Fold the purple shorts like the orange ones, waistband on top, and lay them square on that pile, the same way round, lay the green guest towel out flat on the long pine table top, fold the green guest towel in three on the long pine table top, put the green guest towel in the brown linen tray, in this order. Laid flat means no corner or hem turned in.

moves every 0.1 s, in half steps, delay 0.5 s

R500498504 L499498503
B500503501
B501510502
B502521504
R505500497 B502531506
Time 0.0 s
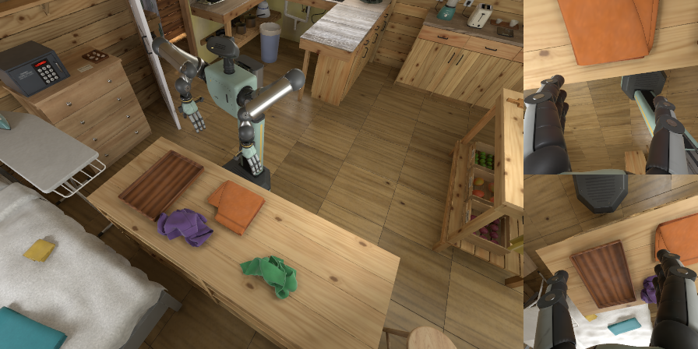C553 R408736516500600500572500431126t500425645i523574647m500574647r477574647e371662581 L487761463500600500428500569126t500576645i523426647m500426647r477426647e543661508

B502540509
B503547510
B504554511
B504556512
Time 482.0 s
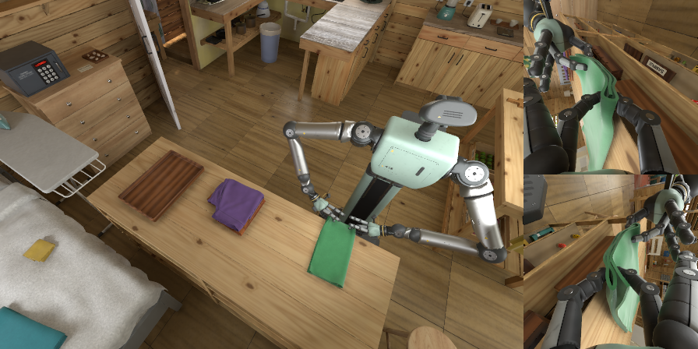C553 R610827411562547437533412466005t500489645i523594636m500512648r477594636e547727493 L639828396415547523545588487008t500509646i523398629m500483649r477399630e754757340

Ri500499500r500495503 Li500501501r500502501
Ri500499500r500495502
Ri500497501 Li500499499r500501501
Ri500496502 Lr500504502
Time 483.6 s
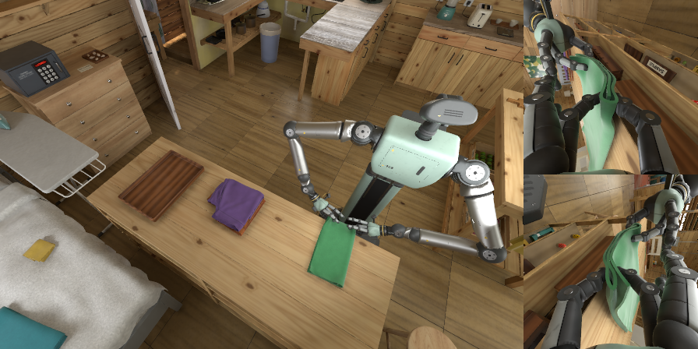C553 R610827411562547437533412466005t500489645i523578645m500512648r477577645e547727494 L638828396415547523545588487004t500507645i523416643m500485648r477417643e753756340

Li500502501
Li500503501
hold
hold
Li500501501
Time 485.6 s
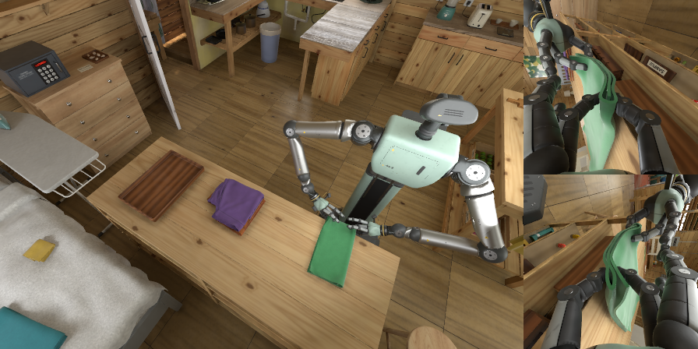C553 R610825411561547437533412466005t500489645i523578645m500511648r477577645e547726494 L639826396415547523545588487004t500507645i523422645m500485648r477422645e753755340

R500458500e499460498 L503458501e499458498
R503462501e499462498 L503460501e500460500
R503462501e501464497 L503462501e500462500
R501466502e500466496 L503468501e497464502
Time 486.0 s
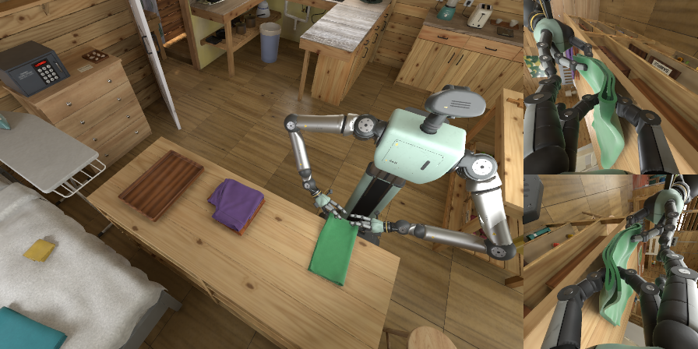C553 R611814411561547437533412466004t500489645i523578645m500511648r477577645e547716495 L638815396415547523545588488004t500507645i523422645m500485648r477422645e754745340

R501480502e500478491 L501482502e495474503
L501494502
hold
hold
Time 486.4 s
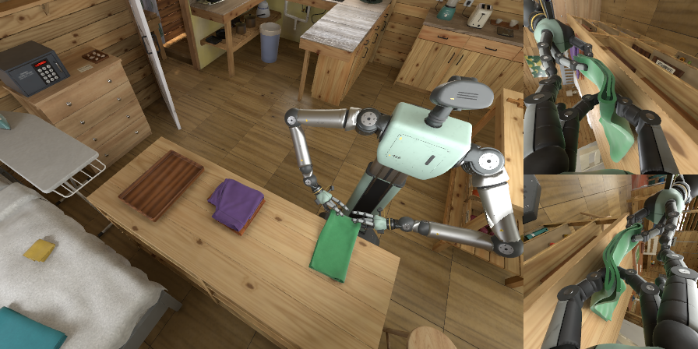C553 R610805411562547437533412466004t500489645i523578645m500511648r477577645e547707494 L639806396415547523545588488004t500507645i523423646m500485648r477422645e754736340

hold
R503496501 L503496501
R500488496502504499500 L500488496504496500500
R496476489504510495500 L495476487508492498500
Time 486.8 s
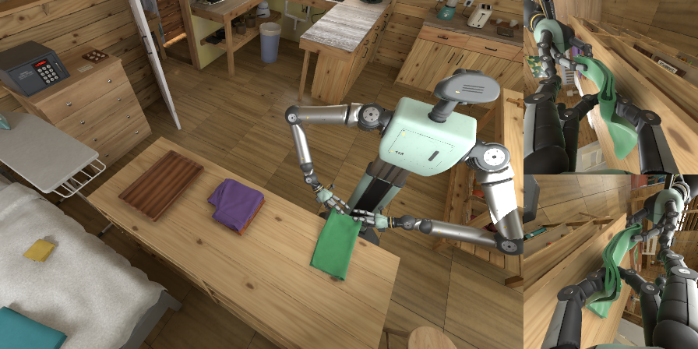C553 R610802411562547437533412466004t500489645i523578645m500511648r477577645e547702493 L638803396415547523545588488004t500507645i523423646m500485648r477422645e753731340

R494464481509514491500 L489462481511486496500
R490458474510518490500 L486454476514482497500
R489450472512520489500 L484450472516480496500
R490448474512520489500 L483448473516480496500
R490450474512520489500 L483446473516482496500e496478484
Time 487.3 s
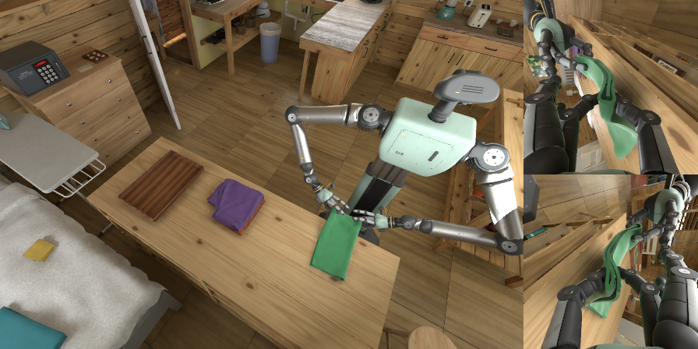C553 R610801410561547436532412465004t500489645i523578645m500511648r477577645e547701494 L638802395415547523546588489004t500507645i523423646m500485648r477422645e754731340

R486450471510518490500 L484444470514482497500
R486448471510518490500 L484448470514482497500
R488448470510518490500 L484450472514482497500
R487448473510518490500 L484448472514484497500
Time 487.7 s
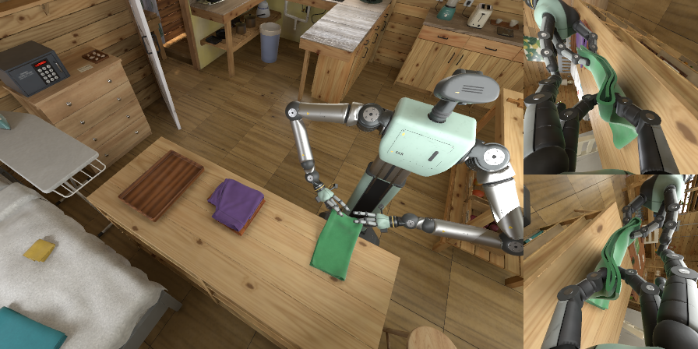C553 R608792405556548432520413455004t500489645i523578645m500511648r477577645e548697498 L635793390414548517549587504004t500507645i523423646m500485648r477422645e755728339

R487446473510516490500 L484444472514484497500e487466480
R487448473510516490500 L484444472514482497500
R485448469510518490500 L484444472514482497500
R484448470509516491500 L484448472513484495500
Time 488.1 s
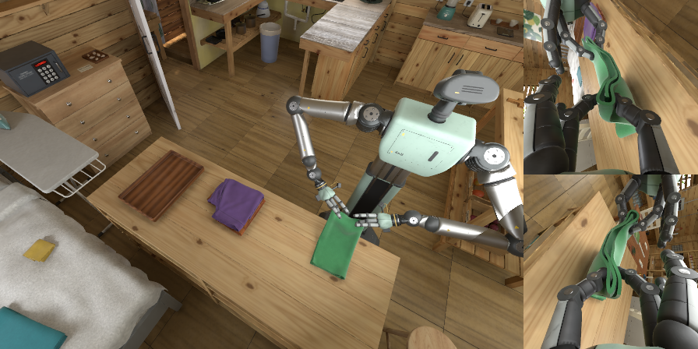C553 R604782399550549429506416446004t500489645i523578645m500511648r477577645e549693502 L630782383413549511550584521004t500507645i523423646m500485648r477422645e755723336

R484446470507514492500 L485448469511486496500
R484448470508512493500 L486448471510488497500
R485448469506510494500 L486446471508490498500e479452479
R485446469506510494500 L484446472508490498500
